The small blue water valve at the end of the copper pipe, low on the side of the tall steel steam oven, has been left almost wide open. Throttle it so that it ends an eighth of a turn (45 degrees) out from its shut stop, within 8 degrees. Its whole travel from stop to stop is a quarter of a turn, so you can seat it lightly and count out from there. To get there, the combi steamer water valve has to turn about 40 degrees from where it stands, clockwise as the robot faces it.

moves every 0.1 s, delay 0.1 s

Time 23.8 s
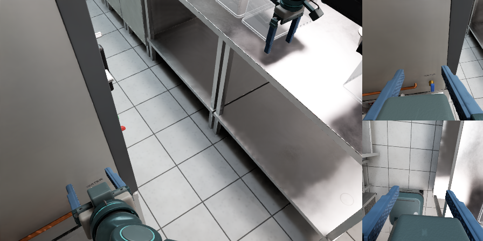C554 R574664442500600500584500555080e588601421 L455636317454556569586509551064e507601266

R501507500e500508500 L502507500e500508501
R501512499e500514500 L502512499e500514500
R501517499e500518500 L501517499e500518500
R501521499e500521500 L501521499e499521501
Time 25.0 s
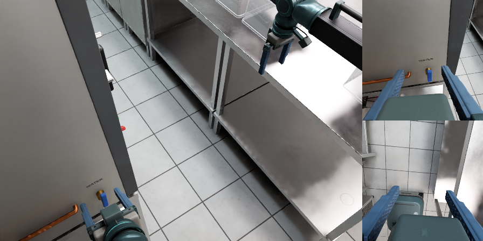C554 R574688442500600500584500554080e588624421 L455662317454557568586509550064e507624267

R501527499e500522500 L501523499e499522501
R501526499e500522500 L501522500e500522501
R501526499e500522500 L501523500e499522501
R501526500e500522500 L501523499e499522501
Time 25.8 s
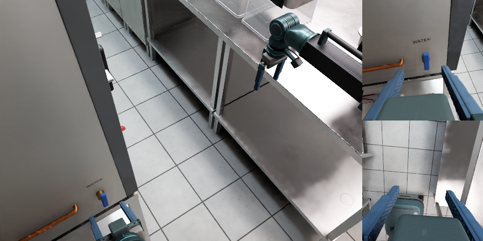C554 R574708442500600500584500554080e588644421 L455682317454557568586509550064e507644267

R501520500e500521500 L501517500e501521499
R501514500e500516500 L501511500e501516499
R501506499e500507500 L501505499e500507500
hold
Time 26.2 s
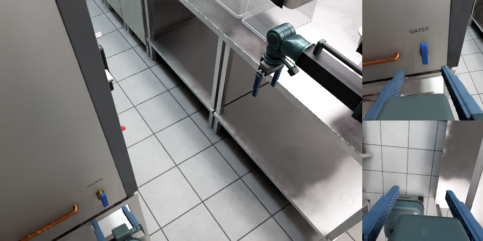C554 R574716442500600500584500555080e588653421 L455689317454556569586509551064e507653266

hold
hold
hold
L495500509499500500462
R501498500 L489501518499500499500
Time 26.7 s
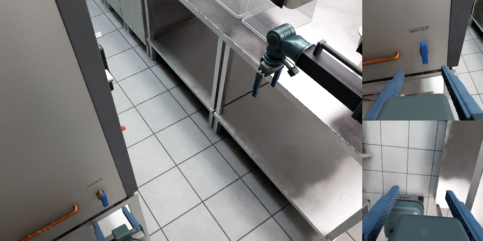C554 R574716442500600500584500554080e588653421 L454689317454556569586509551064e507653266

L489500519
L492499514
L496498507500501500500
hold
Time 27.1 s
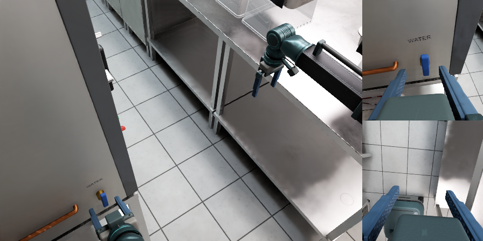C554 R574716442500600500584500555080e588653421 L450690324454557568586508550056e502653273

hold
L502498499500500500473
hold
hold
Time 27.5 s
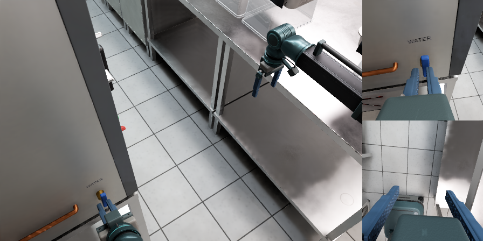C554 R574716442500600500584500554080e588653421 L450690325455557568586508550005e501653273

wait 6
L502498499
hold
hold
hold
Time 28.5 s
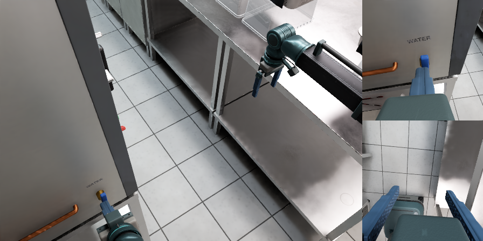C554 R574716442500600500584500554080e588653421 L450690324455557569586508550000e502653273

L501498499500500500534
hold
hold
hold
hold
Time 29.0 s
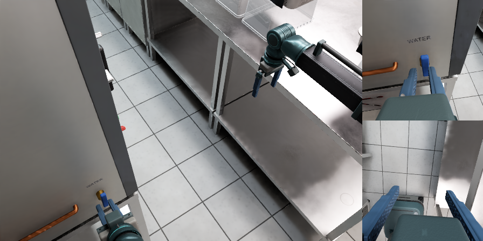C554 R574716442500600500584500554080e588653421 L450690324455557569586508550019e502653273

hold
L499498503
L497499510
L496500514499500500500
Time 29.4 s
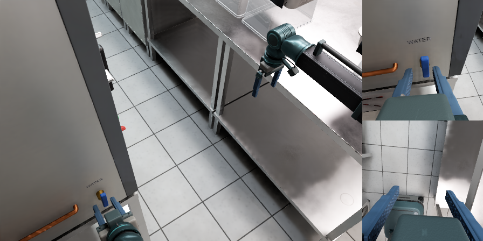C554 R574716442500600500584500554080e588653421 L450689325455557569586508550034e501653274

L496500513
L498499509
hold
L501498500
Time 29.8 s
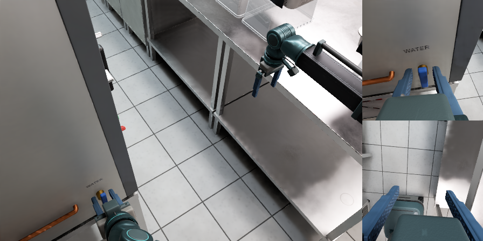C554 R574716442500600500584500554080e588653421 L448690331455558568586509550034e499653279

L501498499500500500466
hold
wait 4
L501498500
hold
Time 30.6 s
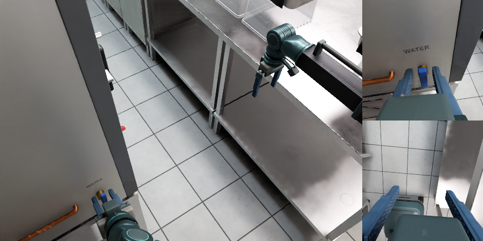C554 R574716442500600500584500554080e588653421 L448690331455558568586509550033e499653279

hold
hold
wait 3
L501498500497499503500
L502499500495498507500
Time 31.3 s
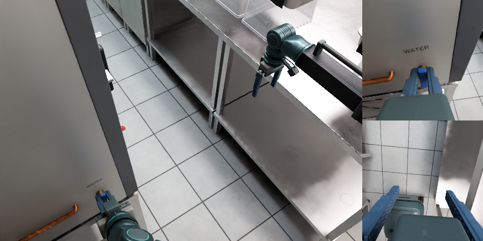C554 R574716442500600500584500554080e588653421 L448690331455558568586509550014e499653279

L503500501492497510500
L504500501489496512500
L504501501487495512500
L504501501486496511500
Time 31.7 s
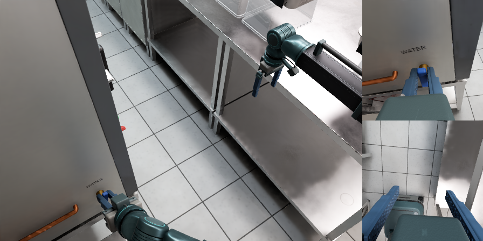C554 R574716442500600500584500554080e588653421 L449690331443559558581526553015e505653283

L504501501485496510500
L504502501484497510500
L504502501483497509500
L503502500482498507500
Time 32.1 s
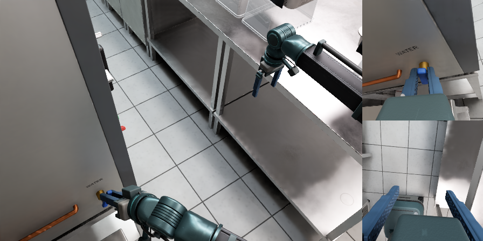C554 R574716442500600500584500554080e588653421 L450691332432560542573546550015e513653291

L503502500482499506500
L502502500482499506500
L502501499482500505500
L502501499482501504500
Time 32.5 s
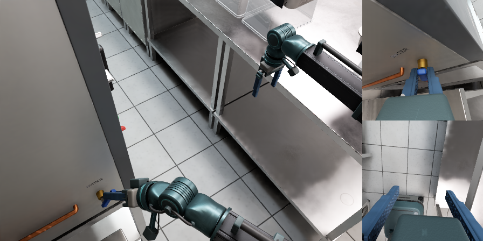C554 R574716442500600500584500554080e588653421 L452692332426562527567563539015e517653299

L502501499484502502500
L502501500488502501500
L501501500492502500500
hold
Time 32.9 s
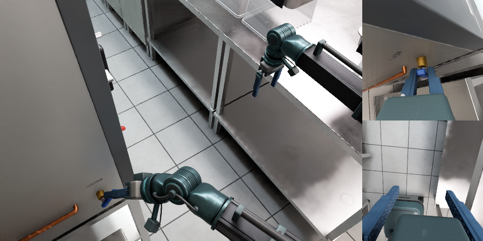C554 R574716442500600500584500555080e588653421 L452693332424563517565571527017e519653305

hold
R500499500 L501500500498501500515
L501500500498501500512
hold
hold
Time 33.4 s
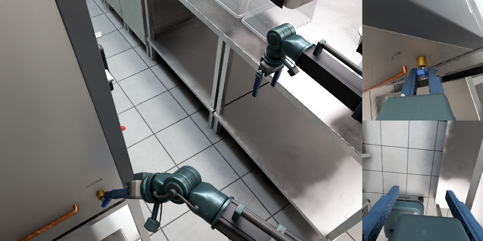C554 R574716442500600500584500554080e588653421 L452693332424563517565572526017e519653306

L502499496499500500540
L506499486499500500540
L510498474500500500540
L515498462500500500540
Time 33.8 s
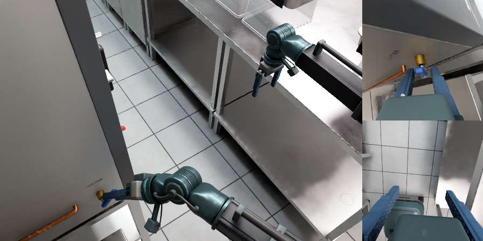C554 R574716442500600500584500555080e588653421 L453694330424564516565572524029e519653304

L518498455500500500540
L516498460500500500529
L512498469
L507499483
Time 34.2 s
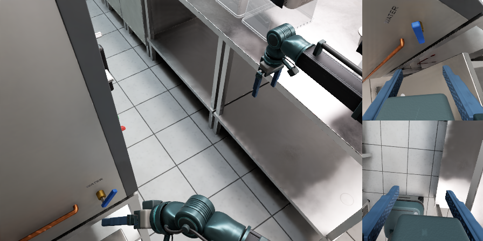C554 R574716442500600500584500555080e588653421 L458693314424563516565572524069e527653289

hold
hold
hold
R501498499 L501498499
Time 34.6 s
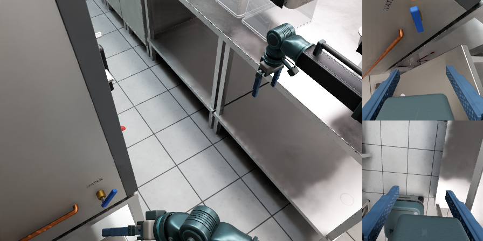C554 R574716442500600500584500554080e588653421 L461693308424564516565572524080e529653285

hold
hold
hold
hold
